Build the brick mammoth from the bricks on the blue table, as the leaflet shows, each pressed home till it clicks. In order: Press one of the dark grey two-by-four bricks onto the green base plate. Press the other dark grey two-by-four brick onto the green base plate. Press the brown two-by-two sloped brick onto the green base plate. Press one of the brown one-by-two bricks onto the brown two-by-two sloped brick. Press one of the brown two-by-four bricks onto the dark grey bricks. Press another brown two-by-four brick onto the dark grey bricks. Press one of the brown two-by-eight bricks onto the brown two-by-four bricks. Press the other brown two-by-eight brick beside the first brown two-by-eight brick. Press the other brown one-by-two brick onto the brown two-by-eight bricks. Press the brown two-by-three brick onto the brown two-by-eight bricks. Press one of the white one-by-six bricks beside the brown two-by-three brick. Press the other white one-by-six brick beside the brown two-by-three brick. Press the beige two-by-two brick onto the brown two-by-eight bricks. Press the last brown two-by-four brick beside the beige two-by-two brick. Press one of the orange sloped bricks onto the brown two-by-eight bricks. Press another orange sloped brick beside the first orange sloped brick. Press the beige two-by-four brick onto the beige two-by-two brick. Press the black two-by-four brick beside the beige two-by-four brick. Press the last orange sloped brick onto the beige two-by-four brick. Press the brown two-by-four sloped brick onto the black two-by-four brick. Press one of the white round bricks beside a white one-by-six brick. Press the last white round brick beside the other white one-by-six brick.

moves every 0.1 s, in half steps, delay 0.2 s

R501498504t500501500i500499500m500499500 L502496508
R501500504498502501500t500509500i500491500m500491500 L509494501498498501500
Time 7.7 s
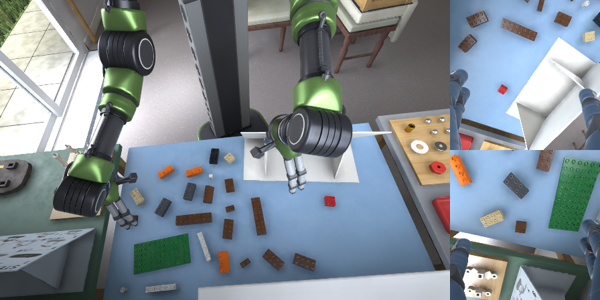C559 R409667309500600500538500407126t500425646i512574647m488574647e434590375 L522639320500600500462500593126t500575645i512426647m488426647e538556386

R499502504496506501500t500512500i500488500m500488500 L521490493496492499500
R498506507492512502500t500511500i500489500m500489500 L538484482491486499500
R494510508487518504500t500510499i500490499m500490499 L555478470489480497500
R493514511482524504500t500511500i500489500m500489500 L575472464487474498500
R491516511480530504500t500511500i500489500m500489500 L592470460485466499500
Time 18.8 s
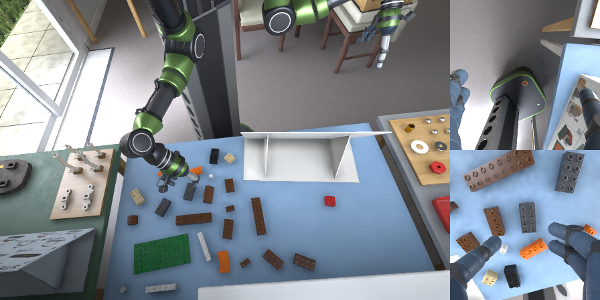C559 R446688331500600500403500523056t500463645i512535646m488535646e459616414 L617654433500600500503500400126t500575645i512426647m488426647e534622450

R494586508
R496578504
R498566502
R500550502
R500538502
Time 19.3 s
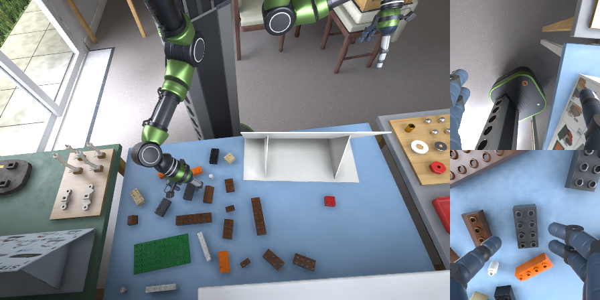C559 R446704333500600500403500523056t500463645i512535646m488535646e459617411 L617654433500600500503500400126t500575645i512426647m488426647e534622450

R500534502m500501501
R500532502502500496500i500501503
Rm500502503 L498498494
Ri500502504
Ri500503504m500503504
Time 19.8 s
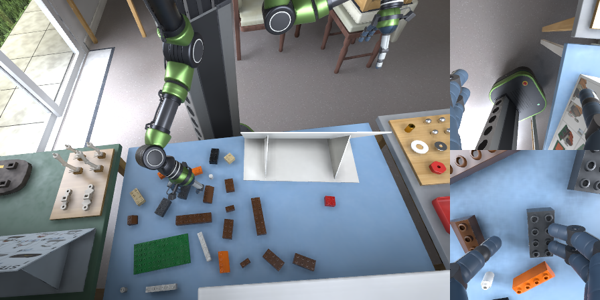C559 R445709333497600499403497524055t500463645i512535644m488535644e458618410 L617655434500600500503500400126t500575645i512426647m488426647e534622450

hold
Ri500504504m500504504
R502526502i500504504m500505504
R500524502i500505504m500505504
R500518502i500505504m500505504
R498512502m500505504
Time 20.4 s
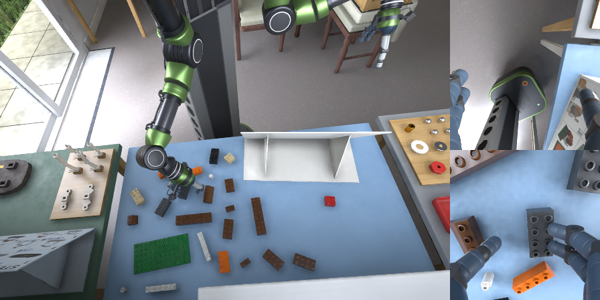C559 R445709333496600500403496524054t500463645i512534645m488534645e457618410 L618655434500600500503500400126t500575645i512426647m488426647e534622450

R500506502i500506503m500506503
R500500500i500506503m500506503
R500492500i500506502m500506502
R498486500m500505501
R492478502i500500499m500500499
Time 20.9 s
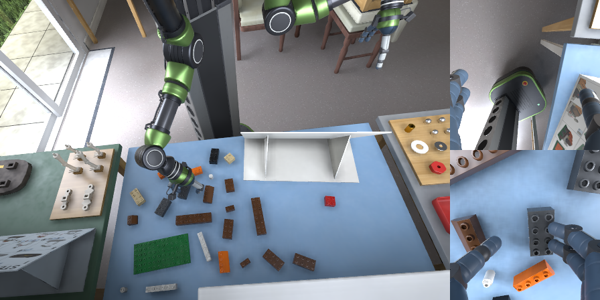C559 R445708333498600500403498523056t500463645i512536648m488536648e458618410 L617655434500600500503500400126t500575645i512426647m488426647e534622450

R488476505500502498500i500497498m500497498
R482482507i500496497m500496497
R480490507500504500500m500497498
R478496507
R482500507
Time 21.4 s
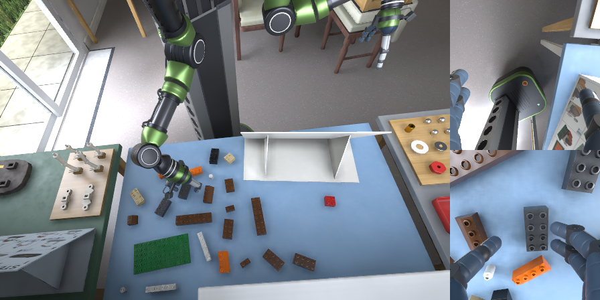C559 R444705333500600500403500524058t500463645i512537648m488537648e459617410 L617654433500600500503500400126t500575645i512426647m488426647e534622450

R484500507500502500500
R488500505
hold
hold
hold
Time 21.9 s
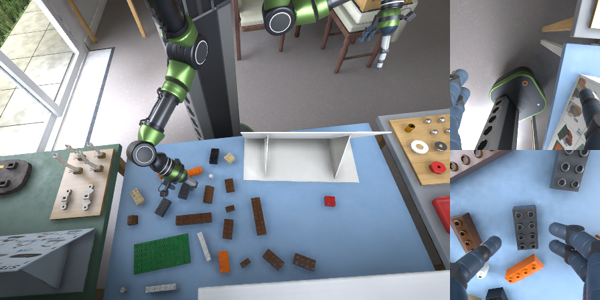C559 R441705334500600500403500526056t500463645i512536646m488536647e461617409 L617654433500600500503500400126t500575645i512426647m488426647e534622450

hold
R498504500
R496508502
R496512502
R496514500500502500500
R498514498
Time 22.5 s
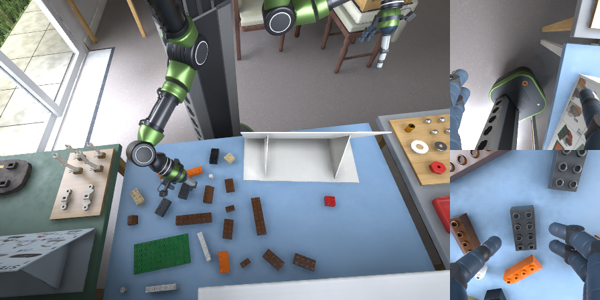C559 R440705334500600500403500526056t500463645i512536646m488536647e461617409 L617654433500600500503500400126t500575645i512426647m488426647e534622450

R498514498
R500516500
R500516500
R500516498
R500514498
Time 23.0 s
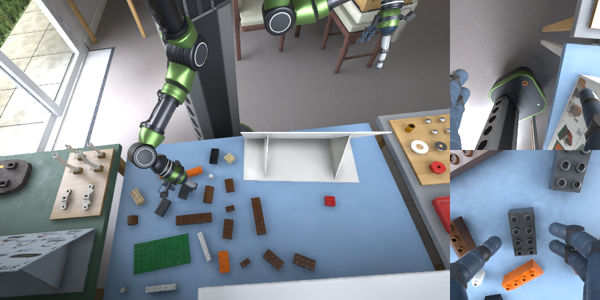C559 R440708334500600500404500527056t500463645i512536646m488536647e461618408 L617654433500600500503500400126t500575645i512426647m488426647e534622450

R500514498
R500512500
R500512500
R500514504
R498512504
